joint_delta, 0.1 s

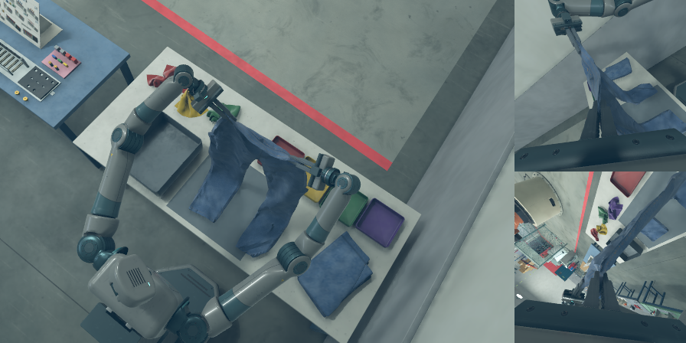R joints 96 22 -39 38 106 -101 88, 784 -160 1558, 5 85 -52, -83 -25 -50, 5. L joints 102 27 -61 51 115 -90 -78, 778 132 1557, 14 -75 -65, -89 19 -42, 5. Torso joints 941. Base. Camera 205 -327 2976, 30 16 -94, 59 -80 5

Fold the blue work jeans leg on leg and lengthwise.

R462505497525480524448502 L461515497541476540461502 B500500500
